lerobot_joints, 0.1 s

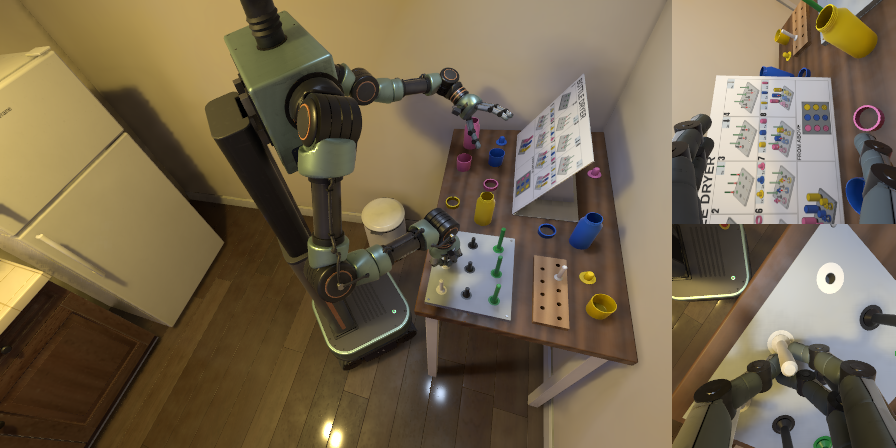R joints -30 23 112 23 -71 9, 293 -312 59, 16 7 -99, 99 -3 15, 0, tips 0 -8 145, 12 11 146, -12 -1 142. L joints 41 -7 36 62 -70 -79, 640 -38 215, 16 -88 -44, -35 36 -86, 126, tips 0 75 145, 12 -74 147, -12 -74 147. Torso joints 941. Base. Camera -36 -755 994, 7 63 -77, 90 -37 -23
{"right_j1.pos": -29.8, "right_j2.pos": 22.9, "right_j3.pos": 112.1, "right_j4.pos": 22.6, "right_j5.pos": -71.3, "right_j6.pos": 9.2, "right_grip.pos": 0, "right_thumb_x.pos": 0.0, "right_thumb_y.pos": -7.8, "right_thumb_z.pos": 144.6, "right_index_x.pos": 11.5, "right_index_y.pos": 11.4, "right_index_z.pos": 146.3, "right_middle_x.pos": -11.5, "right_middle_y.pos": -1.1, "right_middle_z.pos": 142.2, "left_j1.pos": 40.6, "left_j2.pos": -6.6, "left_j3.pos": 36.3, "left_j4.pos": 61.7, "left_j5.pos": -70.4, "left_j6.pos": -79.3, "left_grip.pos": 100, "left_thumb_x.pos": 0.0, "left_thumb_y.pos": 75.1, "left_thumb_z.pos": 145.4, "left_index_x.pos": 11.5, "left_index_y.pos": -74.0, "left_index_z.pos": 146.6, "left_middle_x.pos": -11.5, "left_middle_y.pos": -74.1, "left_middle_z.pos": 146.5, "t1.pos": 940.8, "forward.pos": 0.0, "left.pos": 0.0, "turn_left.pos": 0.0}

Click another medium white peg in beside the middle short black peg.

{"right_j1.pos": -29.9, "right_j2.pos": 23.0, "right_j3.pos": 112.2, "right_j4.pos": 22.6, "right_j5.pos": -71.3, "right_j6.pos": 9.2, "right_grip.pos": 0, "right_thumb_x.pos": 0.0, "right_thumb_y.pos": -8.9, "right_thumb_z.pos": 144.6, "right_index_x.pos": 11.5, "right_index_y.pos": 12.4, "right_index_z.pos": 146.3, "right_middle_x.pos": -11.5, "right_middle_y.pos": 0.0, "right_middle_z.pos": 142.2, "left_j1.pos": 40.6, "left_j2.pos": -6.5, "left_j3.pos": 36.3, "left_j4.pos": 61.8, "left_j5.pos": -70.3, "left_j6.pos": -79.3, "left_grip.pos": 100, "left_thumb_x.pos": 0.0, "left_thumb_y.pos": 75.2, "left_thumb_z.pos": 145.4, "left_index_x.pos": 11.5, "left_index_y.pos": -73.9, "left_index_z.pos": 146.6, "left_middle_x.pos": -11.5, "left_middle_y.pos": -74.1, "left_middle_z.pos": 146.5, "t1.pos": 940.9, "forward.pos": 0.0, "left.pos": 0.0, "turn_left.pos": 0.0}
